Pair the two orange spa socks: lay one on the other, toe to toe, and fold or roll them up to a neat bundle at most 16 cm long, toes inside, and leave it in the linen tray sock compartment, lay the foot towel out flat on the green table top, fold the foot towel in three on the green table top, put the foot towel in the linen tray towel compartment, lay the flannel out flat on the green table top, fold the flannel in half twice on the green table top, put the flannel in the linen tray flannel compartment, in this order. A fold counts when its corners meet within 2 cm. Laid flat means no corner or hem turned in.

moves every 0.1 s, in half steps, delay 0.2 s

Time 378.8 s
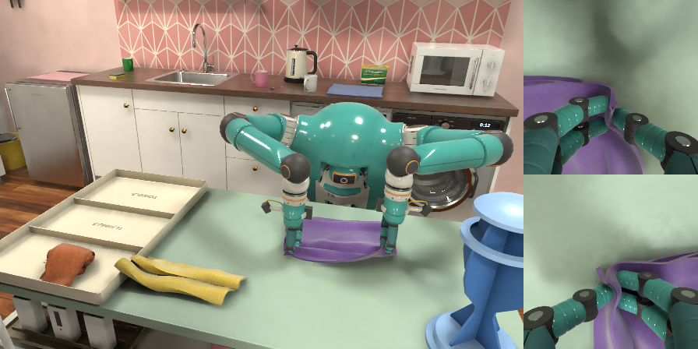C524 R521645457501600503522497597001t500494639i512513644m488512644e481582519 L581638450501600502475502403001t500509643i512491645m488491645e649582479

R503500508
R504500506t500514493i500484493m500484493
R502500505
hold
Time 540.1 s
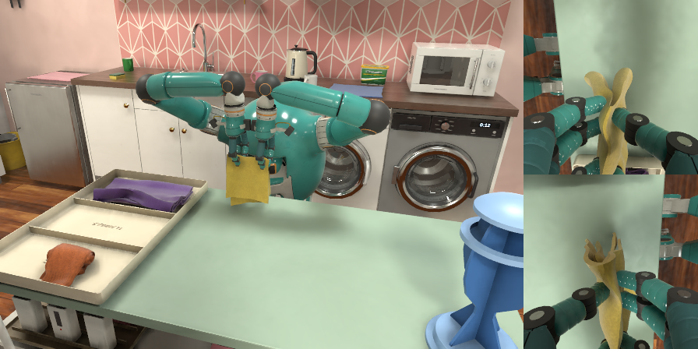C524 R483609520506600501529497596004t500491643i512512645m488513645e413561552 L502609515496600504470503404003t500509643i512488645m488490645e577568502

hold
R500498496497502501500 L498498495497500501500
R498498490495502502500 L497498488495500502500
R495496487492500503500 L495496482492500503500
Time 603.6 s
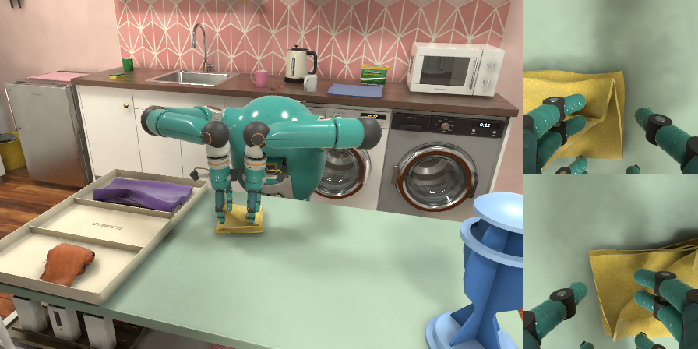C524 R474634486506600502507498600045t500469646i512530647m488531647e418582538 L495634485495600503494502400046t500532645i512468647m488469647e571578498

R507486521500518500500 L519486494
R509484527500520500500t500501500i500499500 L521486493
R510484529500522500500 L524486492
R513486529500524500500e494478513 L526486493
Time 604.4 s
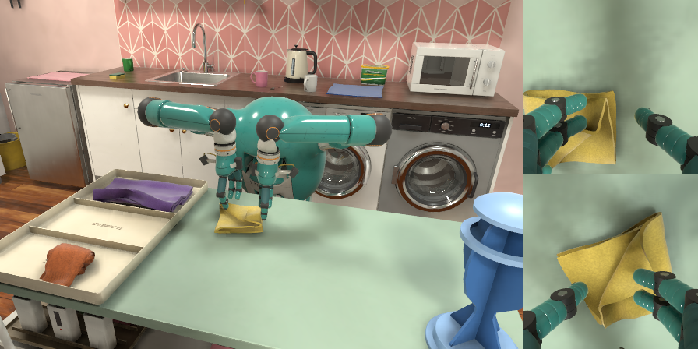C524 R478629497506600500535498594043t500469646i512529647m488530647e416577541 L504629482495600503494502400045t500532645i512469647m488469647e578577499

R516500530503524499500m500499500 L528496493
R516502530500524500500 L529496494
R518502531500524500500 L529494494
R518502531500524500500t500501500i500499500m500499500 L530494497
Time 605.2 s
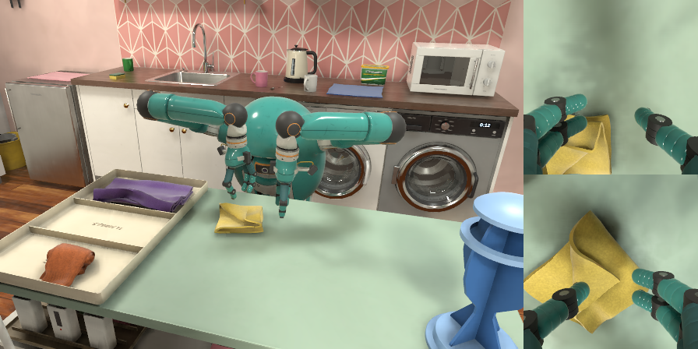C524 R485629510505600498566498575040t500471646i512528647m488528647e415572544 L516626480495600503494502400045t500532645i512469647m488469647e588576502

R512504512501512498500 L514498498
R508502511502508501500 L510500498
R505500504502504501500
L503500499
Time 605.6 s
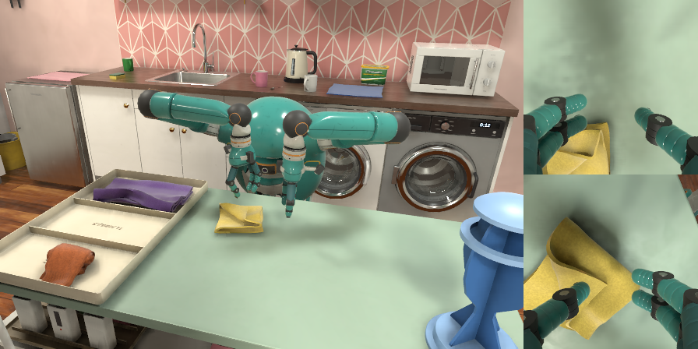C524 R488630514506600498573497568040t500471646i512528647m488528647e416571544 L520625479495600503494502400045t500532645i512469647m488469647e592576504

hold
hold
R496500498497496501500
R493500496495490502500
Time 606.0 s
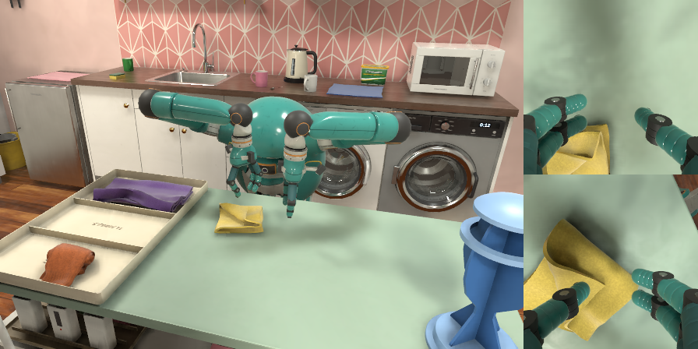C524 R488630514505600498574497567040t500471646i512528647m488528647e416571544 L520625479495600503494502400045t500532645i512469647m488469647e592576504

R490500493495484502500
R487500491492478503500
R483502489489472504500
R481502489488468505500
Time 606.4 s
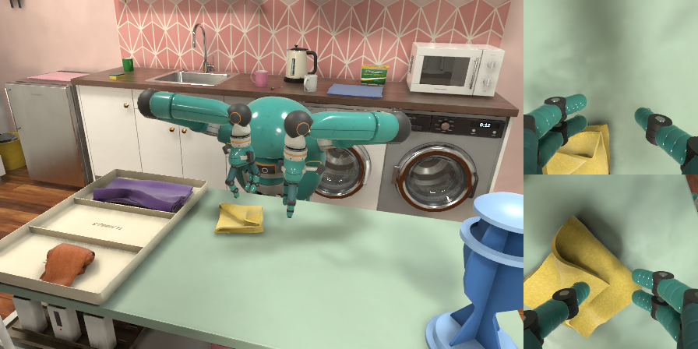C524 R487630513504600495568500573040t500471646i512528647m488528647e415571544 L520625479495600503494502400045t500532645i512469647m488469647e592576504

R482502487488466505500
R484504488487466505500
R487506489487466505500
R488506492488466505500e487500509
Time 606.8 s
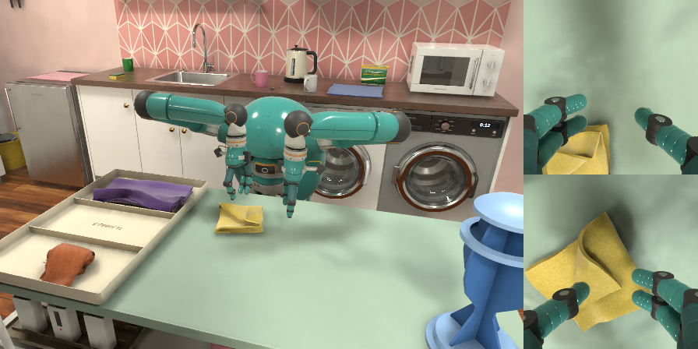C524 R483630510503599487548510587040t500471646i512528647m488528647e412572545 L520625479495600503494502400045t500532645i512469647m488469647e592576504

R492506494488466505500
R494506495487466505500
R495508496487466505500
R496510498487466505500
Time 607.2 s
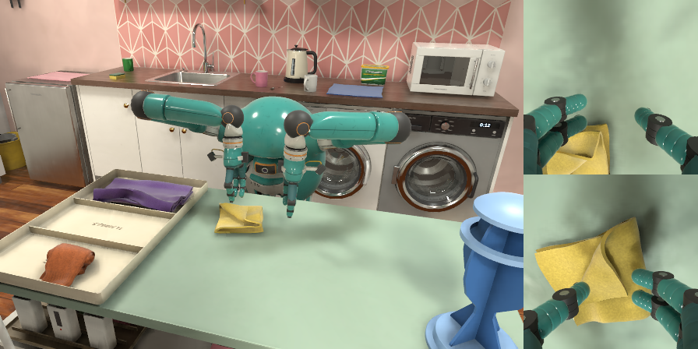C524 R481632508504598479524520595040t500471646i512528647m488528647e409573547 L520625479495600503494502400045t500532645i512469647m488469647e592576504

R498514499488468505500
R498518499491474505500
R498518499495484502500
R498516499
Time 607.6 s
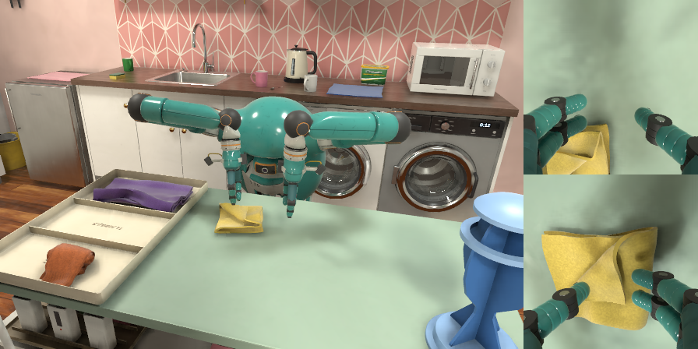C524 R480634508506596471499529596040t500471646i512528647m488528647e406575548 L520625479495600503494502400045t500532645i512469647m488469647e592576504

R500514500
R500510500t500504500i500496500m500496500
R501506498t500506499i500495499m500495499
R501504494t500503500i500497500m500497500
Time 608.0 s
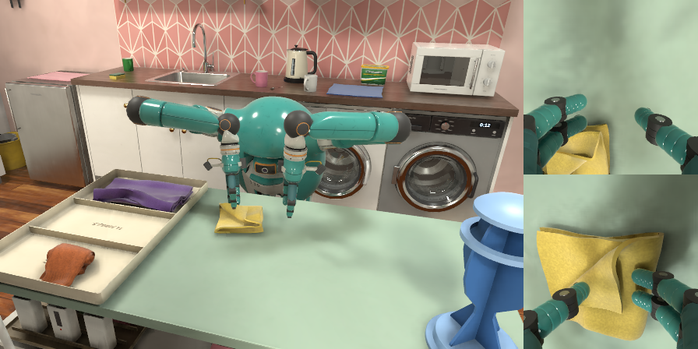C524 R480638507508595470495530595039t500471646i512528647m488528647e405577548 L520625479495600503494502400045t500532645i512469647m488469647e592576504

R502504492t500505500i500495500m500495500
R501504494
R501502494502500501500t500505500i500495500m500495500
R501500494504500500500t500505500i500495500m500495500
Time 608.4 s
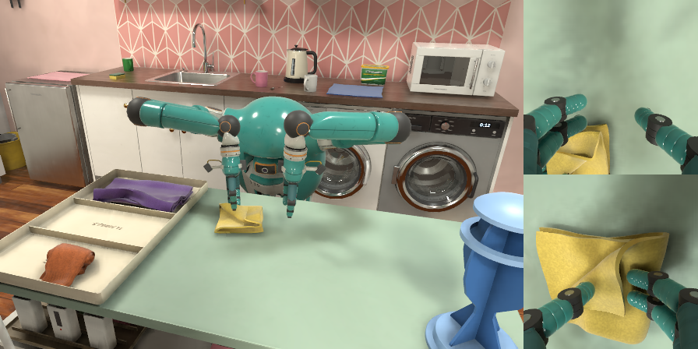C524 R480639506507595470495530595028t500477645i512522646m488522647e405578548 L520625479495600503494502400045t500532645i512469647m488469647e592576504

R500498496506500501500t500505500i500495500m500495500
R499496497508500502500t500505500i500495500m500495500
Rt500504500i500495500m500495500
R501500498t500505498i500496499m500496499
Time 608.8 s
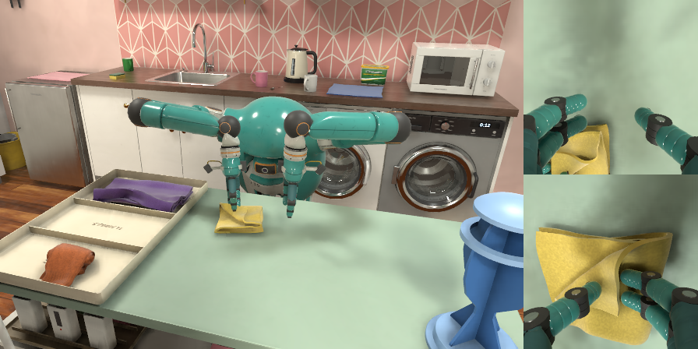C524 R480639505507596474495527596016t500483645i512517647m488517647e406578547 L520625479495600503494502400045t500532645i512469647m488469647e592576504

Rt500515494i500489496m500488496
Rt500522488i500483492m500482492
Rt500520489i500483492m500483492
Rt500519490i500484493
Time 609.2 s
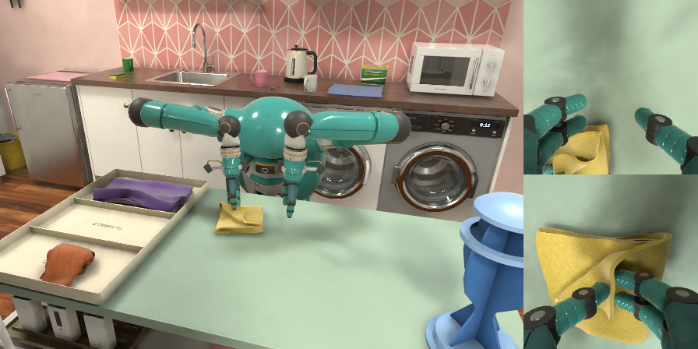C524 R480638505507597475495525597000t500492643i512509645m488509645e407578546 L520625479495600503494502400045t500532645i512469647m488469647e592576504

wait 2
Rm500483493
Rt500519489m500483492
hold
Ri500484493
R500498500501502498500
R500498500501504498500
R499498497501508498500
R499496497503512499500
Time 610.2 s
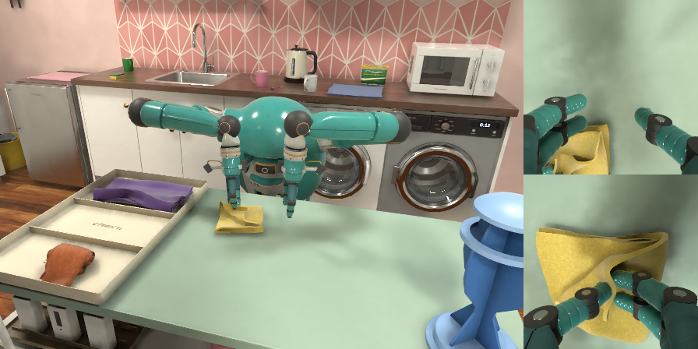C524 R480638505507597475496525597000t500493643i512509645m488509645e406578546 L520625479495600503494502400045t500532645i512469647m488469647e592576504

R498494499503516499500e507486499
R496492498503520499500
R497492496504522497500
R496494494504526497500
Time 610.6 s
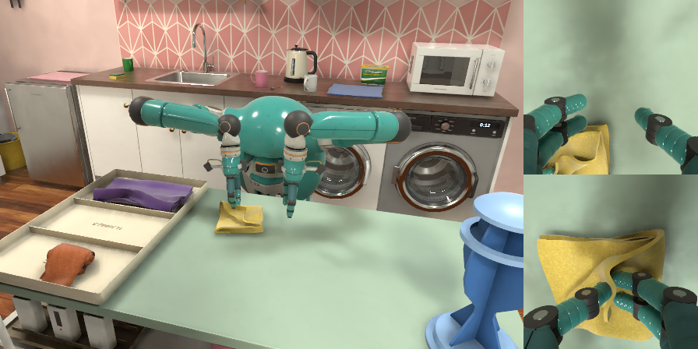C524 R480637504505597476506524597000t500493643i512508645m488509645e407577546 L520625479495600502494502400045t500532645i512469647m488469647e593576504

R495492491504528497500
R495492493506530496500
R493494492506532496500
R494496490505534498500
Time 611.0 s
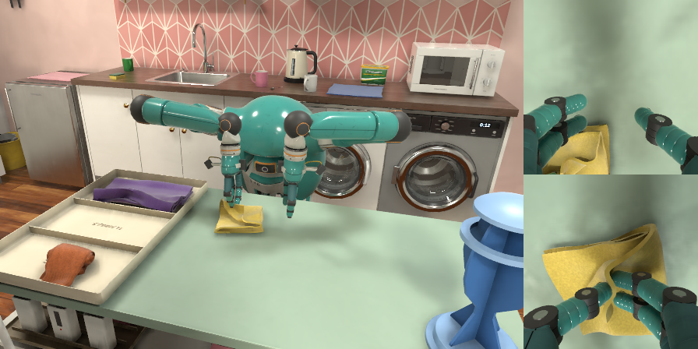C524 R479636503503598478525520595000t500493643i512508645m488509645e408576546 L520625479495600503494502400045t500532645i512469647m488469647e593576504

R495496488504534497500
R495496488504534495500
R492498489506534496500
R492498489506532496500
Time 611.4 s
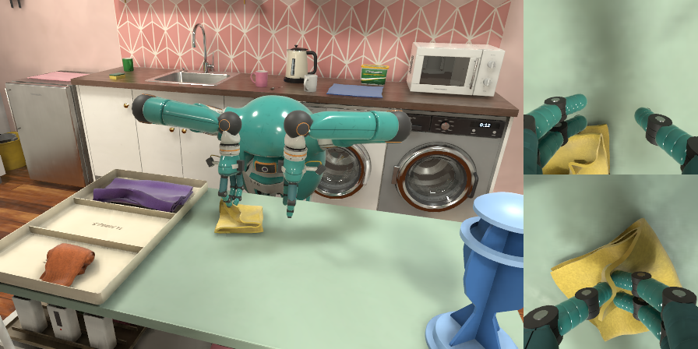C524 R478634501500598482549516586000t500493643i512508645m488509645e410575545 L520625479495600503494502400045t500532645i512469647m488469647e593576504

R493498488504532495500
R493498488504534497500e507492499
R492500489505534498500
R494500490506532496500
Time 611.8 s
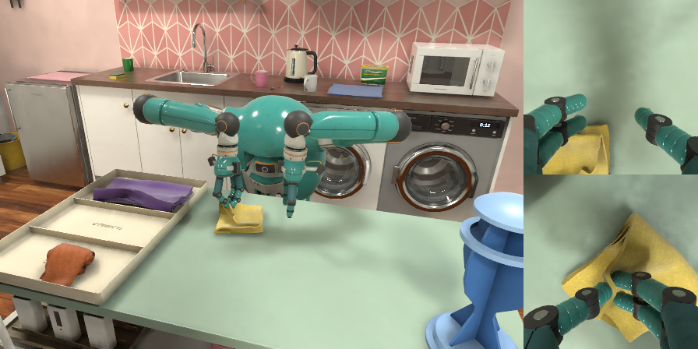C524 R476634499499599486569511572000t500493643i512508645m488509645e411575544 L520625479495600503494502400045t500532645i512469647m488469647e593576504

R494504490506532496500
R494508490504532495500
R495508488504534495500
R495508488506534496500
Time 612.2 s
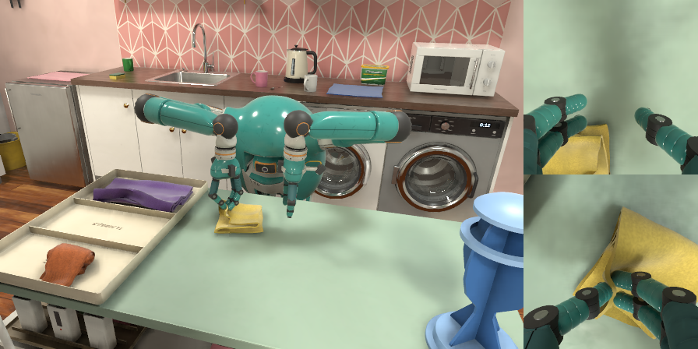C524 R474635496499600491585506553000t500494643i512508645m488509645e413574544 L520625479495600503494502400045t500532645i512469647m488469647e593576504

R495508491505532498500
R495510493504532497500
R495510493504532495500
R495510493504530495500
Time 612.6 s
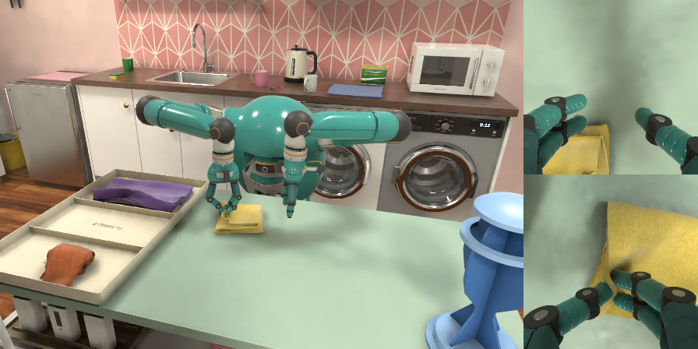C524 R473636494499600495595502530000t500494642i512508645m488509645e414576542 L520625479495600503494502400045t500532645i512469647m488469647e593576504

R496508494504526497500
R497508496504524497500
R497508496504520497500
R497506496503516499500
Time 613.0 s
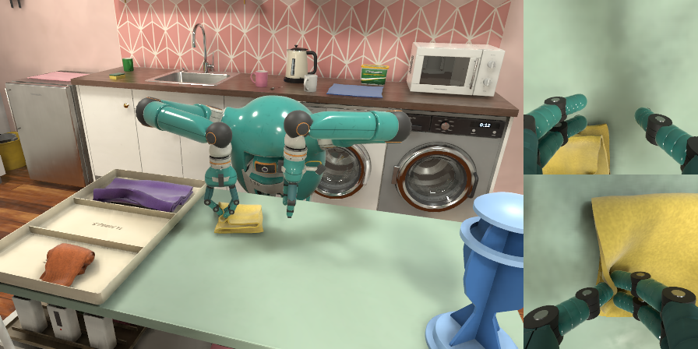C524 R472638493501600498600499509000t500494642i512507645m488509645e414577542 L520625479495600503494502400045t500532645i512469647m488469647e593576504

R499504497503514499500
R498504499503510499500
R498504499500506500500
R500502500500504500500
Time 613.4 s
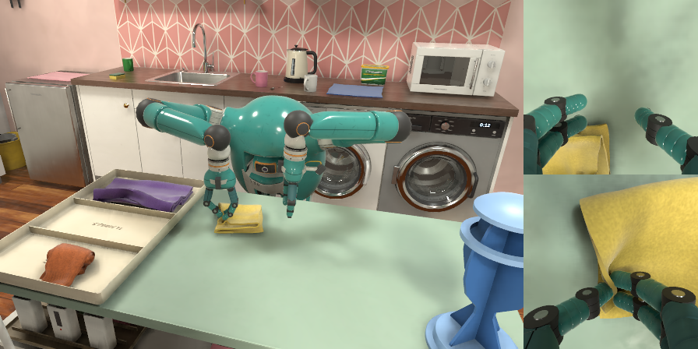C524 R472640492502600500600498497000t500494642i512507645m488509645e414578542 L520625479495600503494502400045t500532645i512469647m488469647e593576504

R500500500
hold
hold
R500500500497500501500
R498502499493500501500
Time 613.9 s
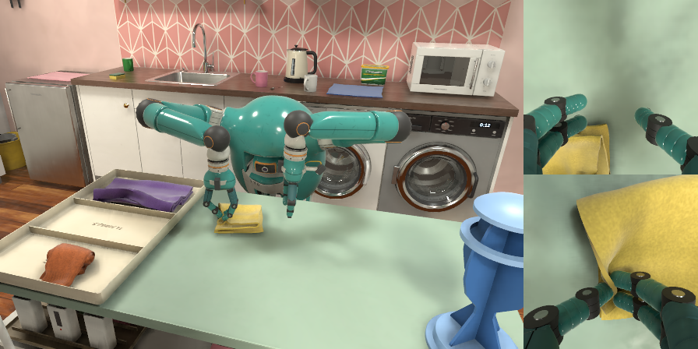C524 R472640492502600500600498494000t500494642i512507645m488509645e414578541 L520625479495600503494502400045t500532645i512469647m488469647e593576504

R498502499487500500500e489488513
R498502499482500500500
R498502499481500502500
R497502496482500500500
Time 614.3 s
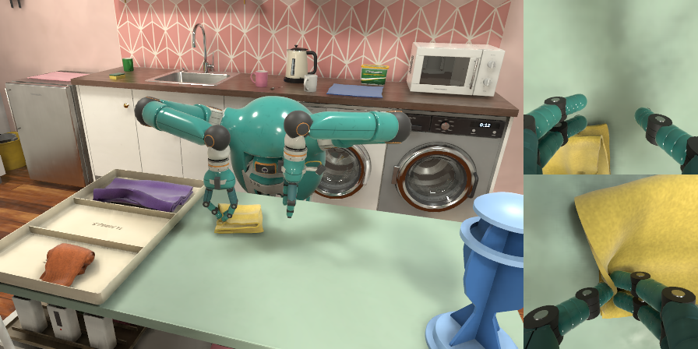C524 R472640492502600493600498495000t500494642i512507645m488509645e413577543 L520626479495600503494502400045t500532645i512469647m488469647e593576504

R496504498482500500500
R496504498481500502500
R496504498479500501500
R496504498482500500500
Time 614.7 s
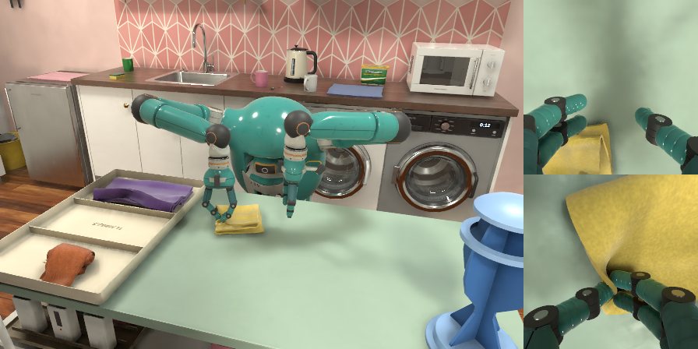C524 R471641491501598479600498495000t500494642i512507645m488509645e409575546 L520625479495600503494502400045t500532645i512469647m488469647e592576504

R496504498487500500500
R497504496490500502500m500483492
R492502498t500512494i500491496m500488495
R488500503t500499500i500501500m500498499
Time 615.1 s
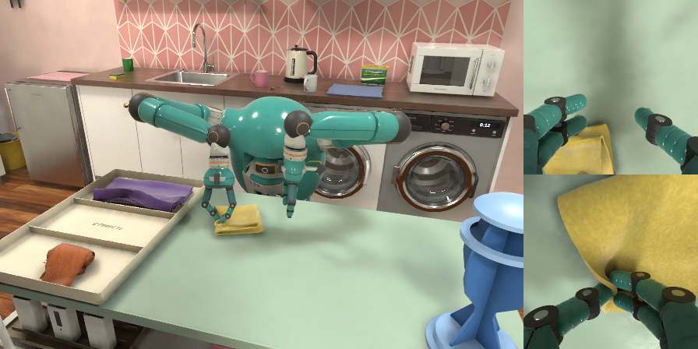C524 R470641491501595468600498495000t500494642i512507645m488509645e407575548 L520625479495600503494502400045t500532645i512469647m488469647e592576504

R483500503t500484503i500514502m500512501
R484498501t500489503i500509502m500507501
R487494500t500483502i500516501m500514501
R491490500t500495500i500510501m500505500
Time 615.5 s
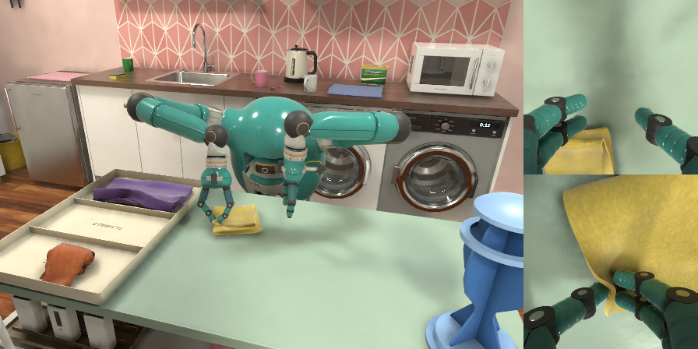C524 R467641491500594466600498495011t500486644i512513646m488514646e405575549 L520625479495600503494502400045t500532645i512469647m488469647e592576504

R495482502498500499500t500492500i500515500m500509500
R497474501t500495500i500512500
R498466499500500500500i500504500
R501464498i500497500
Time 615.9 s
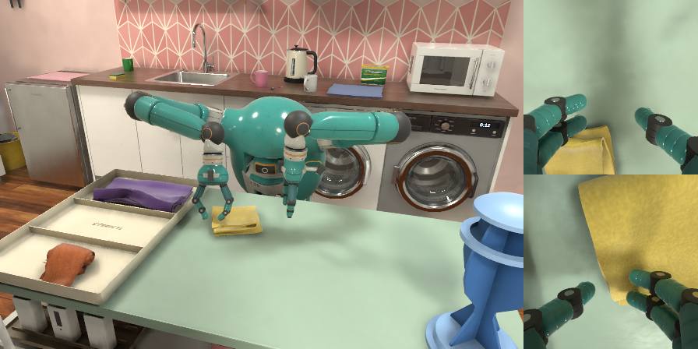C524 R466638491501594466600498495034t500475645i512528646m488524646e403574551 L520625479495600503494502400045t500532645i512469647m488469647e592576504

R502476501502496501500
R501490503504490502500
R504496502505484503500
R505496503507478504500t500499500e504494497
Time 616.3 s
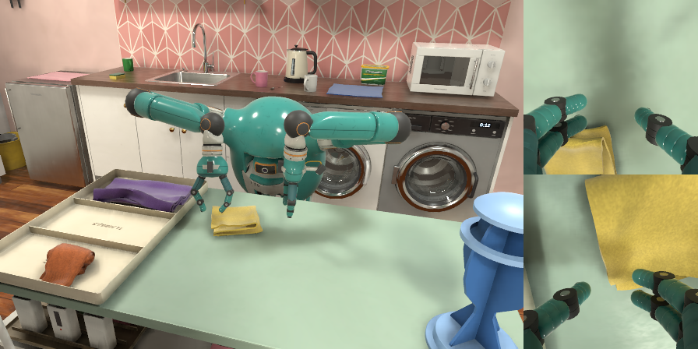C524 R466632491501594467600498498038t500472645i512528646m488527647e403572552 L520625479495600503494502400045t500532645i512469647m488469647e592576504

R507494504509472504500
R506494505509468504500
R506496505511466505500
R506494505511466505500t500499500i500501500m500501500
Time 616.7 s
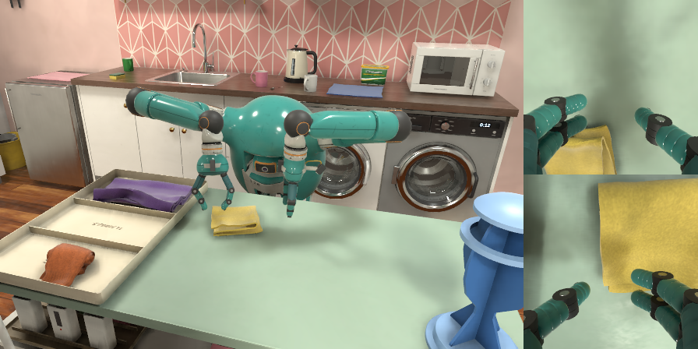C524 R467631492504596473599501516039t500471645i512527646m488527647e404571552 L520625479495600503494502400045t500532645i512469647m488469647e593575504

R509494504511466505500
R508494506511466505500t500499500i500502500m500502500
R506494505511466505500i500501500
R506494505511466505500m500501500
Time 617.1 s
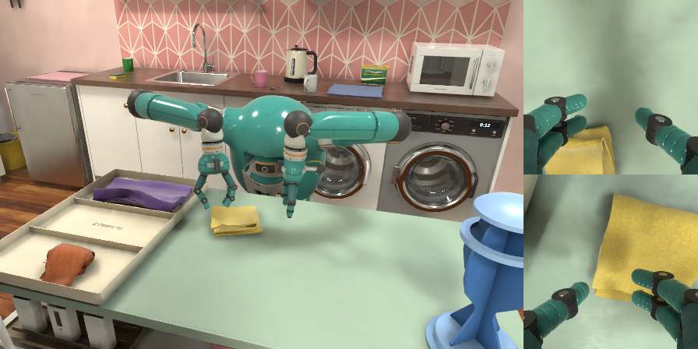C524 R469630493506598482591502541040t500471645i512528646m488528647e405572550 L520625479495600503494502400045t500532645i512469647m488469647e593576504

R508494506511466505500
R508494506511466505500t500499500i500501500m500501500
R508496506511466505500
R506496505511466505500
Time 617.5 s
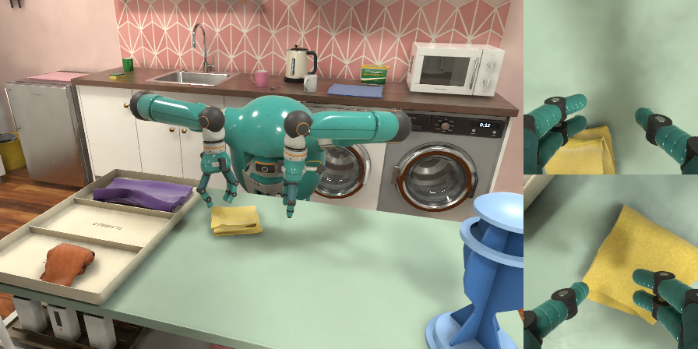C524 R470629495506599491578501563042t500470645i512529646m488529647e408573547 L520625479495600503494502400045t500532645i512469647m488469647e593576504

R506496505509470504500
R507496504507476504500
R505496503505482503500
R504498502505488503500
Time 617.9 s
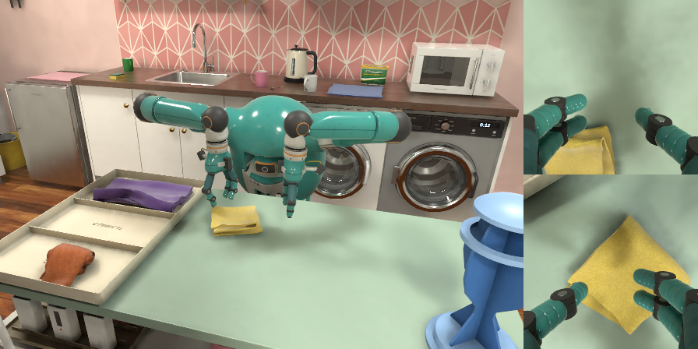C524 R472628496503600499561499579043t500469645i512529646m488530647e412574544 L520625479495600503494502400045t500532645i512469647m488469647e593576504

hold
hold
R497500496500504500500 L493500505t500499500i500501500m500501500
R494502495501508498500 L485500513499498502500t500495499i500504499m500504499
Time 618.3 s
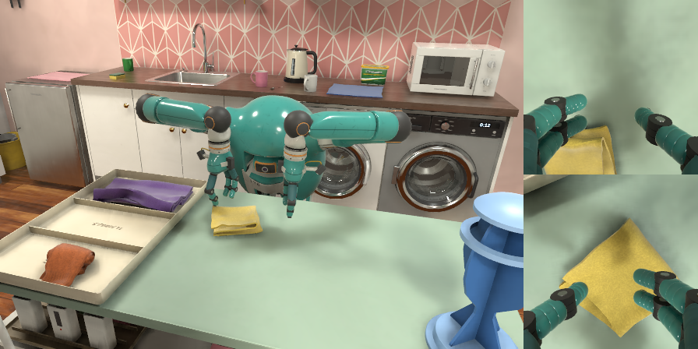C524 R472627497502600503555497584043t500469645i512529646m488530647e414574543 L520625479495600503494502400045t500532645i512469647m488469647e593576504

R491504491503512495500 L475500519t500497500i500503500m500503500
R488504488504516493500t500501500 L469502523501498503500t500495499i500505499m500505499
R485504486504520493500t500504499i500497499m500497499 L464504527501496503500t500498500i500502500m500503500
R483508485504524491500t500501500i500498500m500498500 L461506530500494504500t500495499i500504499m500504499
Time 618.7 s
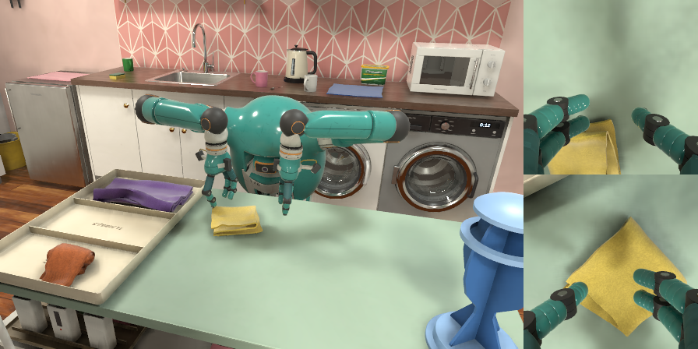C524 R471628495504600504560494580043t500469645i512529646m488530647e413575543 L516625482494600502495502400039t500528645i512472646m488472646e591575503

R481510484507528490500t500503500i500498500m500497500e488506505 L456506532500494504500t500487497i500510498m500510498
R482510482507530490500t500500501m500499501 L455506529500494504500t500497501i500504501m500504501
R484510483505530489500t500503500i500498500m500498500 L456506527500494504500t500498501i500502501m500502501
R485514486505530489500t500501500i500500501m500499500 L458508526500494504500t500499502i500502501m500502501
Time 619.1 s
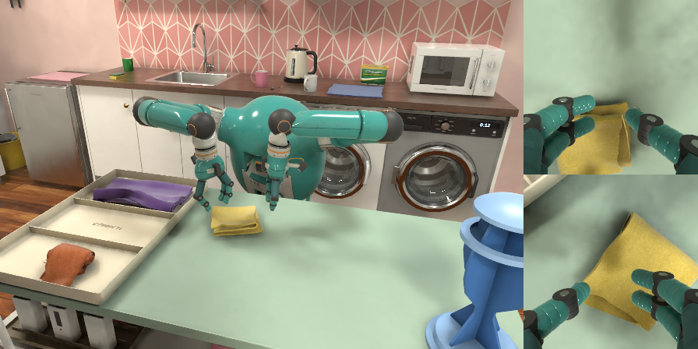C524 R467630492512599507573487566038t500472645i512527646m488527646e411577544 L507627489491600502500502400023t500519643i512479645m488479645e586575502

R488514488508530488500t500500499i500499501 L461510525500494504500i500504500m500504500
R491514491508530488500t500501500i500500501 L464512524500494504500t500496500i500504500m500505500
R491514491505530489500t500500501i500499500m500499500 L468512520500494504500t500495500i500504500m500505500e480496499
R493516492505530489500t500499500i500499499m500499500 L471512519500494504500t500495500i500504500m500505500
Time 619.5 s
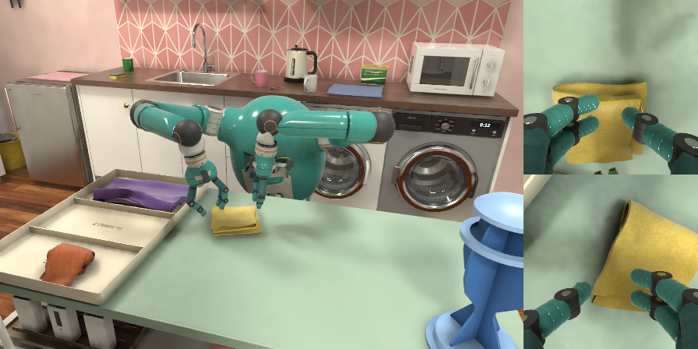C524 R465632489522597508585477547036t500473645i512527647m488526647e408580544 L498629494488599501504502400019t500518645i512482646m488482646e580575500

R494516495507530490500t500503499i500495499m500497499 L474514516500494504500t500495500i500504500m500505500
R497514496507530490500t500501500i500499500m500500501 L476514513500494504500t500495500i500504500m500505500
R498518499505528489500t500504500i500498500m500498500 L482518509500494504500t500495500i500504500m500505500
R498520499504524491500t500499500i500500501m500501500 L483520507500496504500t500495500i500504500m500505500
